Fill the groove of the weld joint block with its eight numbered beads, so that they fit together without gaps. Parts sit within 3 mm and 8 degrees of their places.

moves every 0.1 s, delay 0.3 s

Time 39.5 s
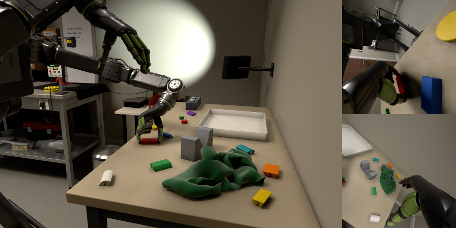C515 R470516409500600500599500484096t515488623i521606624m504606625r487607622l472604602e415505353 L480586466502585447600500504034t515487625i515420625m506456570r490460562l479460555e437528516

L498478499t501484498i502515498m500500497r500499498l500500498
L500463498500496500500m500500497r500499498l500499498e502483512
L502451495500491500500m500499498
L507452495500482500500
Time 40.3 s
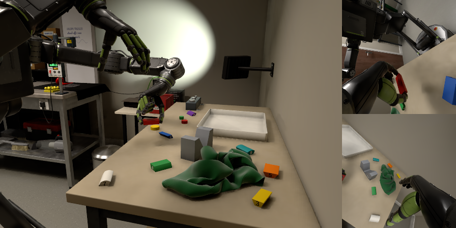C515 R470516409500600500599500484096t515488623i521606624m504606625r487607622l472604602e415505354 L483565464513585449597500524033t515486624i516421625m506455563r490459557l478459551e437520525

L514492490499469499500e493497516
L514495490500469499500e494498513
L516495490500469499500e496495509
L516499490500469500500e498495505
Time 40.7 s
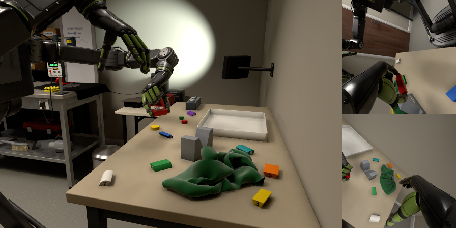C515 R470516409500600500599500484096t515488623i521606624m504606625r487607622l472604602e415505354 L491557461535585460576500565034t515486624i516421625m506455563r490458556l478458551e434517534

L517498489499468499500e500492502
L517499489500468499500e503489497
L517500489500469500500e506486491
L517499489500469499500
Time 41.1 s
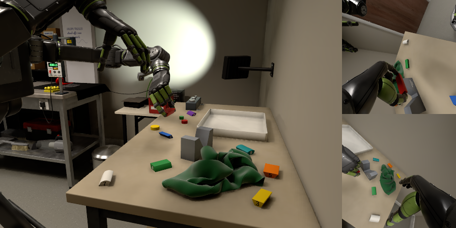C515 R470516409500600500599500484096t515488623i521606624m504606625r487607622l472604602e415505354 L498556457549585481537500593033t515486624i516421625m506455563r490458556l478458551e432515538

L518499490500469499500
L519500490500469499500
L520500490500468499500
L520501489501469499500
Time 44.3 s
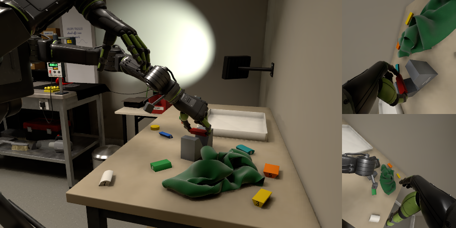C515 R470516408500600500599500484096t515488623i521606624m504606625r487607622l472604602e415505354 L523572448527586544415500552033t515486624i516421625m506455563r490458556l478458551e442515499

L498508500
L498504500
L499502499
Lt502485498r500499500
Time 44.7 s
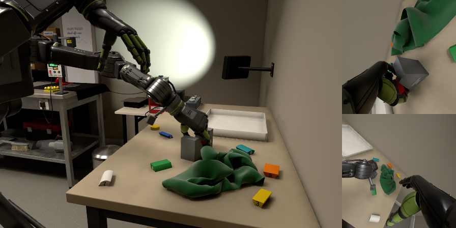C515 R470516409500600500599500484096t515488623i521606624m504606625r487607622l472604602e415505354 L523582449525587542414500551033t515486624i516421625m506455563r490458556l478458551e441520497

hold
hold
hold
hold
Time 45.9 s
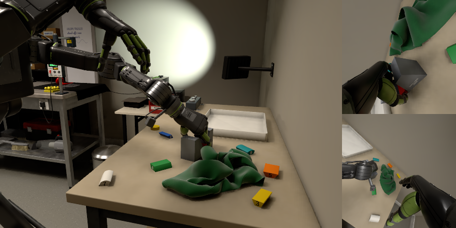C515 R470516409500600500599500484096t515488623i521606624m504606625r487607622l472604602e415505354 L523583448525587542414500551039t515490624i515417625m506455563r490457556l478458551e441521497

L499495500m500500505r500502504l501501505
L499487500r500501505
L499474502t500502500i500498500l501500504e503485504
L498459504m500500501e503477510
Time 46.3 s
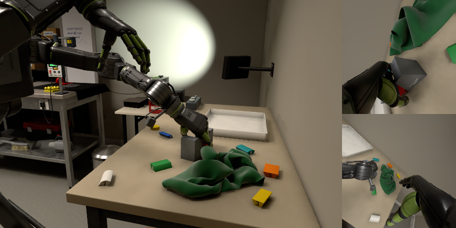C515 R470516409500600500599500484096t515488623i521606624m504606625r487607622l472604602e415505354 L523583448525587542414500551045t515495624i515412625m506457572r490460561l478460555e441521497

L491455512498502501500e502477526
L480465525495505503500e498483548
L473479536493507505500e492490560
L469491543492508506500e485496564
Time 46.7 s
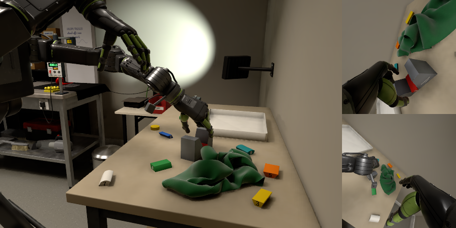C515 R470516408500600500599500484096t515488623i521606624m504606625r487607622l472604602e415505354 L523570449526587542414500552048t515496624i515410625m506457574r490460566l479461559e442515500

L467496544492509507500
L465499543492509507500
L466504541492509507500
L467513538493509507500
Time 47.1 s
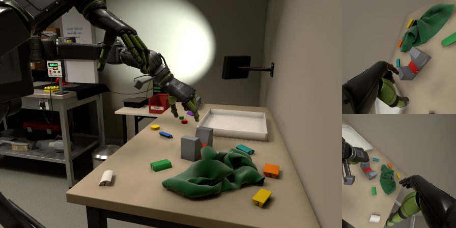C515 R470516409500600500599500484096t515488623i521606624m504606625r487607622l472604602e415505353 L511562465524592530421501561048t515497624i515410625m506457574r490460566l479461560e439510525

L473521530495507506500
L483524518497504504500
L491521508498502502500
L496514501
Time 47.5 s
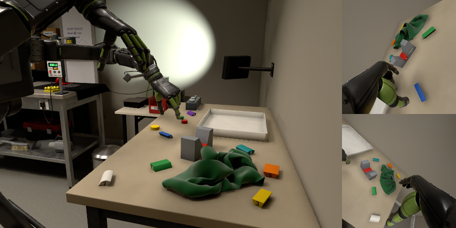C515 R470516409500600500599500484096t515488623i521606624m504606625r487607622l472604602e415505354 L497566482518597517429501571048t515497624i515410625m506457574r490460566l479461560e426511548

L498506499500500501500
hold
hold
L499499499
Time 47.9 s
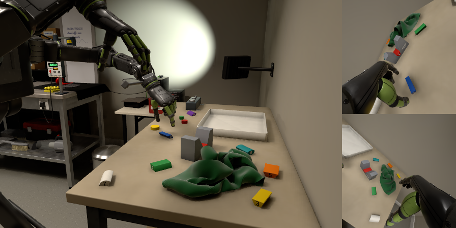C515 R470516409500600500599500484096t515488623i521606624m504606625r487607622l472604602e415505354 L494574485516598514431501573048t515497624i515410625m506457574r490460566l479461560e421515553

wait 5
L499498498
hold
hold
hold
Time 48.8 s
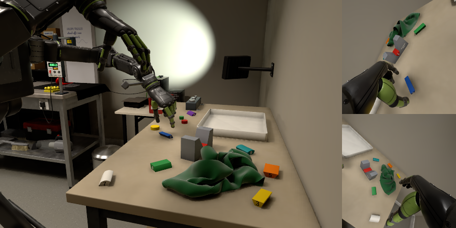C515 R470516409500600500599500484096t515488623i521606624m504606625r487607622l472604602e415505354 L494574485515598514431500573048t515497624i515410625m506457574r490460566l479461560e422515553

L498503500
L497508500
L498515499e502503497
L499519497500499500500
L500518497
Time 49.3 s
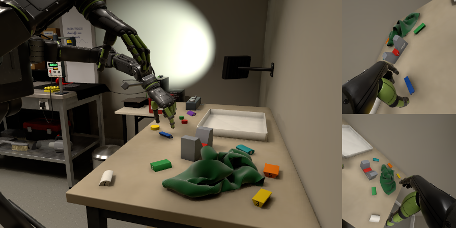C515 R470516409500600500599500484096t515488623i521606624m504606625r487607622l472604602e415505354 L493576485515598514431500573048t515497624i515410625m506457574r490460566l479461560e422515553

L500515498
L499508499
L499503499
L499500499
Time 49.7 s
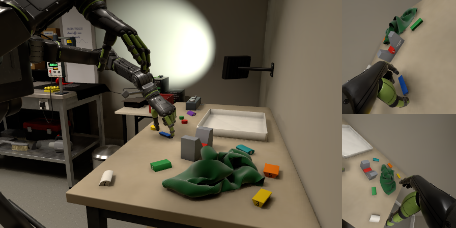C515 R470516409500600500599500484096t515488623i521606624m504606625r487607622l472604602e415505354 L494583484515598514431500572048t515497624i515410625m506457574r490460566l479461560e422517551

hold
hold
hold
hold
Lt501487500i500512500
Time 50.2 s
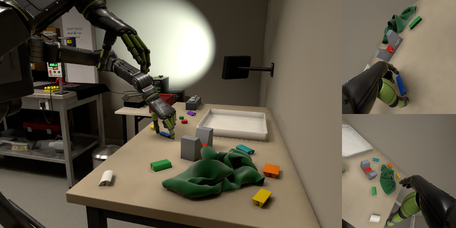C515 R470516409500600500599500484096t515488623i521606624m504606625r487607622l472604602e415505354 L494585484515598514431500572048t515497624i515410625m506457574r490460566l479461560e423519551

hold
Lt500488500i500512500
Lt500499500i500502500
Lt500495500i500507500m500500498r500500498l500500498
Lt501488499i501512499m500500497r500500497
L499495499t501487498i501513498m500500497l501500497
L498488500t501484498i502515498m500500497r500500497
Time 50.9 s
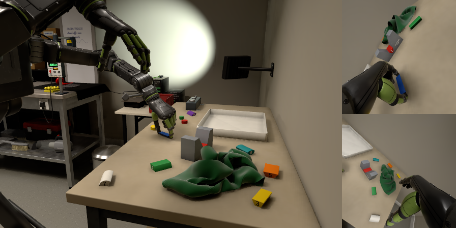C515 R470516409500600500599500484096t515488623i521606624m504606625r487607622l472604602e415505354 L494585484515598514431500572035t515488624i515419626m506457574r490460566l479461560e423519551

L498475499m500500497r500500497l501500498
L499462497i501515498m500500497l500500498
L502455492500499500500m500500497r500500497l500500498
L506455485500498500500e510482491
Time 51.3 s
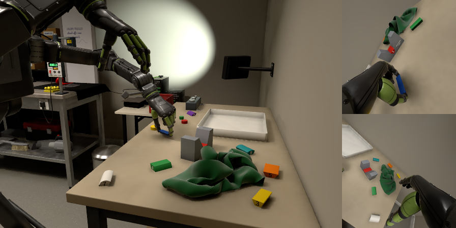C515 R470516409500600500599500484096t515488623i521606624m504606625r487607622l472604602e415505354 L493582484515598514431500572033t515487624i515421625m506457570r490460562l479461556e422518551

L511461479500496500500t501484498m500500497r500499497l500499498
L517469475501495500500
L521478470501494500500m500500497r500499498l500499498
L525487465500493500500
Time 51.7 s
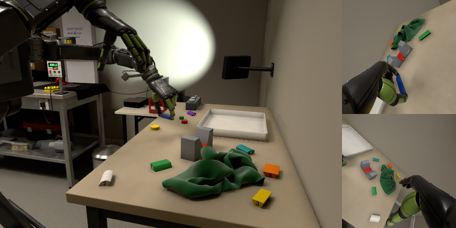C515 R470516409500600500599500484096t515488623i521606624m504606625r487607622l472604602e415505354 L496564479515598514429501570033t515487624i515421625m506457567r490460559l479461554e424511550

L527494462500493499500
L528497460500492499500m500499499r500499499l500499499
L528500460500492499500
L527503461500493499500e515499443
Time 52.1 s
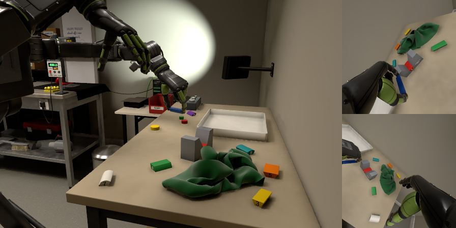C515 R470516409500600500599500484096t515488623i521606624m504606625r487607622l472604602e415505354 L506556466513598516423500563033t515487624i515421625m506456564r490459557l479459552e433508537

L522508468501494499500m500499500r499498499
L514513479500496498500
L507516490500498499500
L502512498
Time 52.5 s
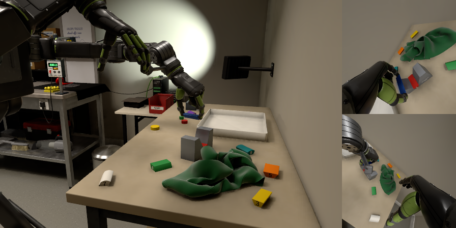C515 R470516409500600500599500484096t515488623i521606624m504606625r487607622l472604602e415505353 L518557449510598517416499554033t515487624i515421625m506456563r490458556l478458551e441508514

L500506500500500499500
L499502501
hold
hold
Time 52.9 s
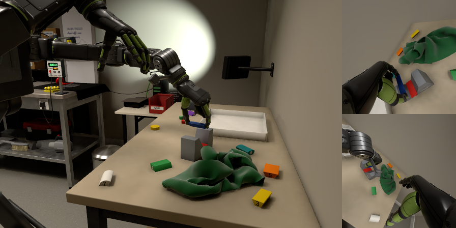C515 R470516409500600500599500484096t515488623i521606624m504606625r487607622l472604602e415505353 L521563444510598518414499552034t515487624i515421625m506455563r489457556l478458551e442510504

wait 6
L499499501
hold
hold
L498498501
Lt500484498i502515498
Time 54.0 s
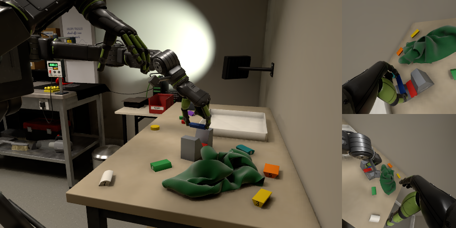C515 R470516409500600500599500484096t515488623i521606624m504606625r487607622l472604602e415505353 L521564445511598518414500552034t515487624i515421625m506455563r489457556l478458551e442511504

L499501500
L498512499501500499500
L497523498502501499500
L497528498502501499500
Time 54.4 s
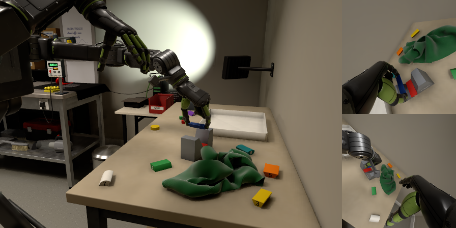C515 R470516409500600500599500484096t515488623i521606624m504606625r487607622l472604602e415505353 L521564445511598518414500552034t515487624i515421625m506455563r489457556l478458551e442511504

L498528499
L498520500501501499500
L498509500
L499503501500500499500
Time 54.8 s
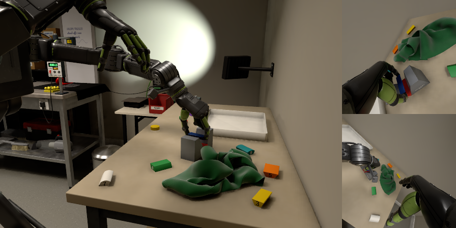C515 R470516409500600500599500484096t515488623i521606624m504606625r487607622l472604602e415505353 L521574444512597520415500553034t515486624i516421625m506455563r489457556l478458551e442515503

L499502501
L498501500
hold
hold
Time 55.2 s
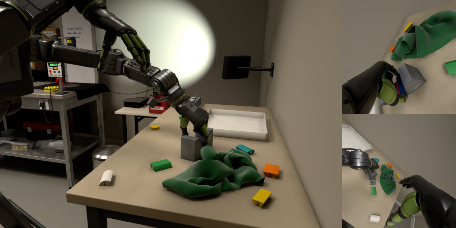C515 R470516409500600500599500484096t515488623i521606624m504606625r487607622l472604602e415505353 L521578444513597521415500553034t514486624i515421625m506455563r489457556l478458551e441518502

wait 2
Lt501492499i500508499
Lt500501500i500501500
Lt500502500i500498500
Lt500504500i501496500
Lt501507500i501492500m500501503r500501502l500501501
Li500493500m500501507r501504504l501503503
Lt501504500m500502508r500501505l501502505
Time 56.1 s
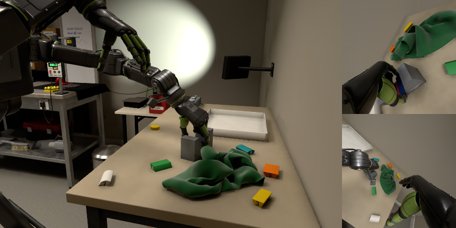C515 R470516409500600500599500484096t515488623i521606624m504606625r487607622l472604602e415505353 L521579444513597521415500553036t514488624i515419625m506455563r489457556l478458551e441519502

Lm500501507r500501503
L499494501r500499505l500500502
L499488501m500500503l500500502
L499479501t500499500
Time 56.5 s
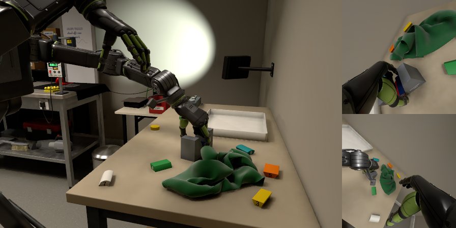C515 R470516409500600500599500484096t515488623i521606624m504606625r487607622l472604602e415505353 L521579444513597521415500553046t515495624i515412625m506456569r490460559l479461554e441519502

L499468500r500500502l500500502e503482502
L500464500
L498470501r500501501l500500502
L498479501r500501501
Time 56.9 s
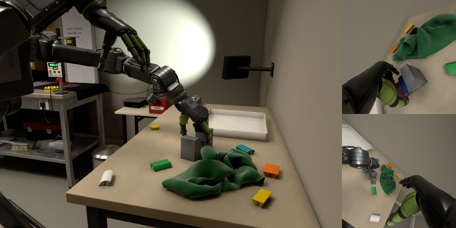C515 R470516409500600500599500484096t515488623i521606624m504606625r487607622l472604602e415505353 L521574444513597521415500553046t515495624i515412625m506457574r490459564l478461557e442517503

L498488500
L498494500
hold
hold
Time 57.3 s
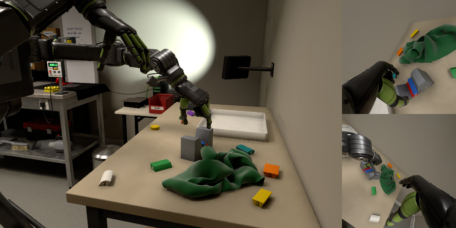C515 R470516409500600500599500484096t515488623i521606624m504606625r487607622l472604602e415505354 L521562444514597521415501553045t515495624i515412625m506457574r490459566l478461559e442510504

hold
B500501498
B502504491
B504509480
B506513469
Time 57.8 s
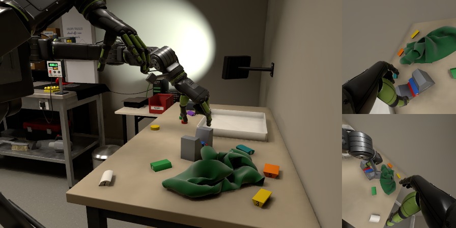C515 R470516409500600500599500484096t515488623i521606624m504606625r487607622l472604602e415505354 L520561444513597521415500553045t515495624i515412625m506457574r490460566l478461559e442509505

B508518460
B510521451
R499499502 B512524443
B513527437
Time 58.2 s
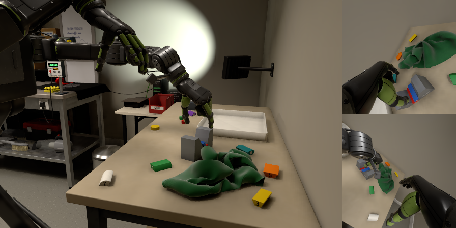C515 R469516404500600500598500478096t515488623i521606624m504606625r487607622l472604602e412505353 L522561437515597520418500558045t515495624i515412625m506457574r490460566l478461559e447509502

B514530430
B516532426
B517533424
B517534421
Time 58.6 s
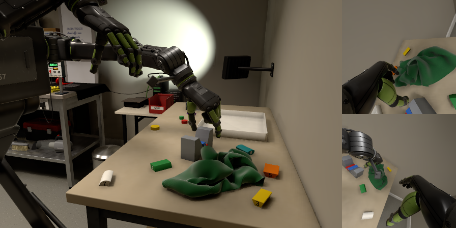C515 R467516393500600500593500462096t515488623i521606624m504606625r487607622l472604602e402505352 L525561417518597517429500571045t515495624i515412625m506457574r490460566l478461559e462509493

B517533421
B517533422
B516532425
B514530430
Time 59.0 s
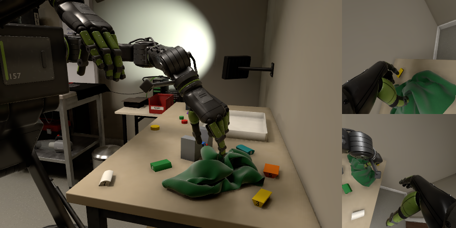C515 R462516379500600500581500442096t515488623i521606624m504606625r487607622l472604602e388505354 L523561389521597513447500585045t515495624i515412625m506457574r490460566l478461559e479509477

B513527436
B512525442
B511522450
B509518458
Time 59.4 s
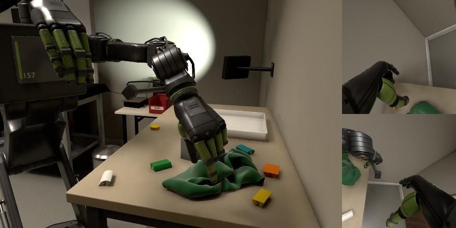C515 R453516367500600500566500425096t515488623i521606624m504606625r487607622l472604602e375505359 L515561362523597508468500595045t515495624i515412625m506457574r490460566l478461559e492509458

B506513468
B504509478
B502505488
hold
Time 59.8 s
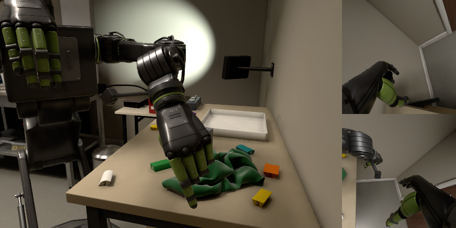C515 R445516359500600500553500415096t515488623i521606624m504606625r487607622l472604602e367505364 L506561345524597504484500599045t515495624i515412625m506457574r490460566l478461559e499509443

hold
hold
hold
hold
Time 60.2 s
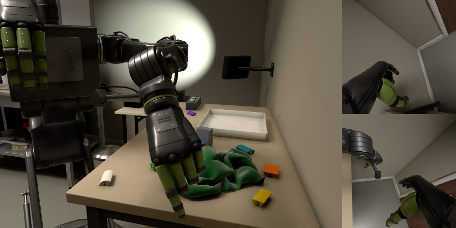C515 R443516357500600500549500413096t515488623i521606624m504606625r487607622l472604602e365505365 L502561340524597503488500599045t515495624i515412625m506457574r490460566l478461559e500509439

L506499507500503499500t500502500i500498500
L514498515500507499500
L527498526500512498500
L538499533500517497500
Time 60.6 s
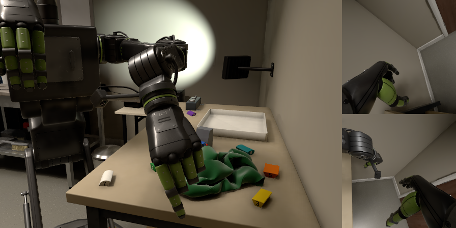C515 R443516357500600500549500413096t515488623i521606624m504606625r487607622l472604602e365505365 L502561340524597503488500599045t515495624i515412625m506457574r490460566l478461559e500509439

L542499535500519497500
L541498534500520497500
L539498533500520497500e517503532
L540499533499519497500e514504529
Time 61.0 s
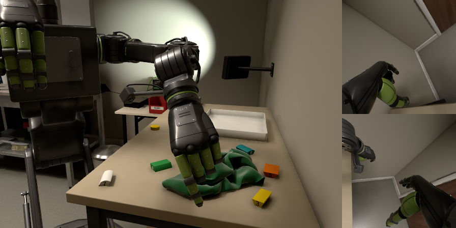C515 R442516357500600500549500413096t515488623i521606624m504606625r487607622l472604602e365505365 L513561350528596498505500600048t515496624i515410625m506457574r490460566l478461559e510510450

L542501533499519497500e510507526
L543506534499519497500e507511520
L539511531498519497500
L533519527499517497500
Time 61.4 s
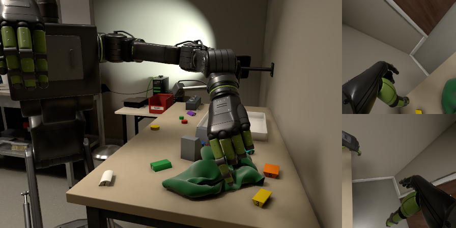C515 R443516357500600500549500413096t515488623i521606624m504606625r487607622l472604602e365505365 L532560364530595489534500594048t515496624i515410625m506457574r490460566l478461559e519512466

L523524517499511498500
L512526509500506499500
L503519504500503499500
L499508501
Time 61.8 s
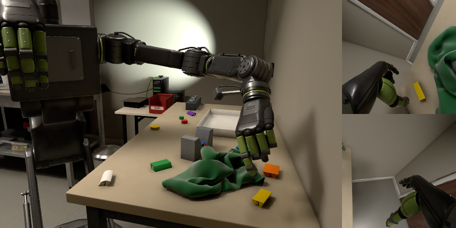C515 R443516357500600500549500413096t515488623i521606624m504606625r487607622l472604602e365505365 L550566377530593478558500581048t515496624i515410625m506457574r490460566l478461559e521518473

L498502500
hold
L499499501
hold
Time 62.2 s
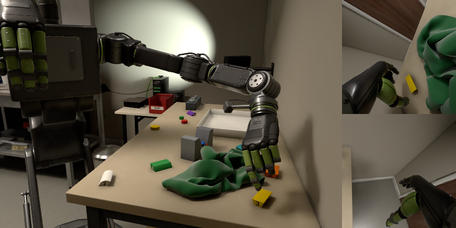C515 R443516357500600500549500413096t515488623i521606624m504606625r487607622l472604602e365505365 L553574379529593476563501578048t515496624i515410625m506457574r490460566l478461559e520522471

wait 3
L498498500
hold
hold
L498498500
hold
L498498501
L498500501
L498505502
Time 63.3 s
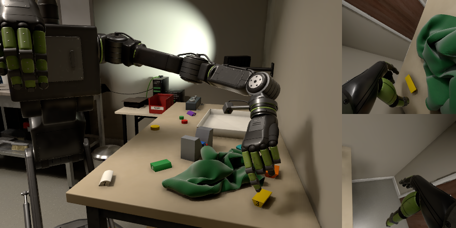C515 R443516357500600500549500413096t515488623i521606624m504606625r487607622l472604602e365505365 L553575379529593476563500578048t515496624i515410625m506457574r490460566l478461559e519522471

L498511501
L497517500
L496519499
L497516500
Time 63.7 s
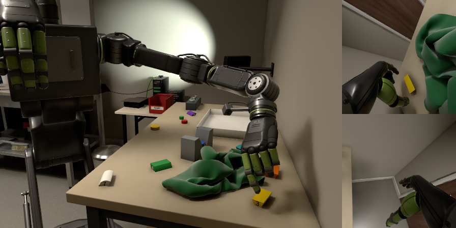C515 R443516357500600500549500413096t515488623i521606624m504606625r487607622l472604602e365505365 L553577379529593476563500578048t515496624i515410625m506457574r490460566l478461559e519523471

L498509500
L498505501
L498501501
hold
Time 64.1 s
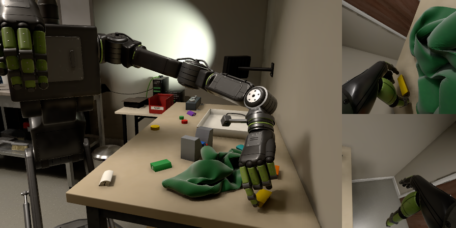C515 R443516357500600500549500413096t515488623i521606624m504606625r487607622l472604602e365505365 L552585379529593476563500578048t515496624i515410625m506457574r490460566l478461559e518526470

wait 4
Lt500488500i500512500
hold
Lt500488500i500511500
Lt500499500i500501500
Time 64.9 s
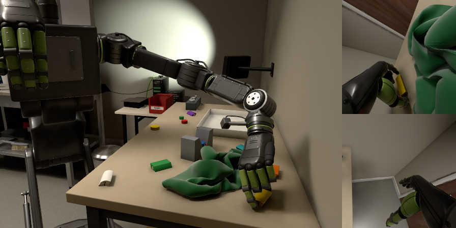C515 R443516357500600500549500413096t515488623i521606624m504606625r487607622l472604602e365505365 L552586379529593476563500578048t515496624i515410625m506457574r490460566l478461559e517527470

Lt501494500i501507500m500500498r500500498l501500499
Lt501489499i501512499m500500497r500500497l501500497
L499494500t501487498i501513498m500500497
L500485500t500484498i501515498m500500497r500500497l501500497
L499471501500499500500i501515498m500500497r500500497e506484504
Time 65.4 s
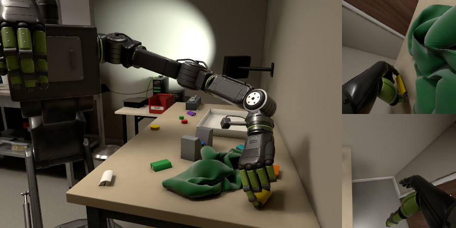C515 R443516357500600500549500413096t515488623i521606624m504606625r487607622l472604602e365505365 L552586379529593476563500578034t515487625i515420626m506457573r490460565l479461559e517527470

L496456502500497500500m500500497l500500498
L494449509500493500500t501484498m500500497r500500497l500500498
L491451519501487500500
L487460529501480500500m500500497r500499497l500499498
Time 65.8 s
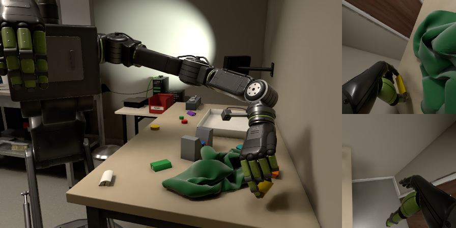C515 R443516357500600500549500413096t515488623i521606624m504606625r487607622l472604602e365505365 L552577379529593476562500578033t515486624i515421625m506457569r490460561l479461555e519524471

L481471536500475500500
L478482540500471500500m500500497l500499498
L477491542500469501500m500499498r500499498
L478497543500468501500
